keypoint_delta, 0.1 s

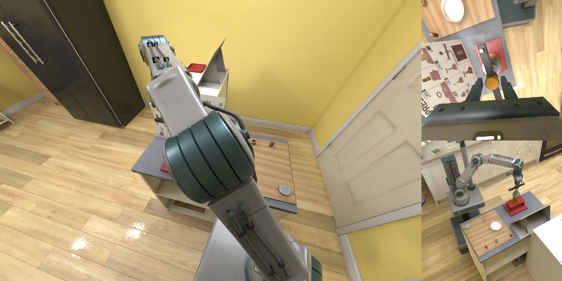R -148 343 432, 0 100 0, -46 0 -89, 41. Camera 1464, 0 74 67, 100 0 0

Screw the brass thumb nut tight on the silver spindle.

R500501501486499504514499494
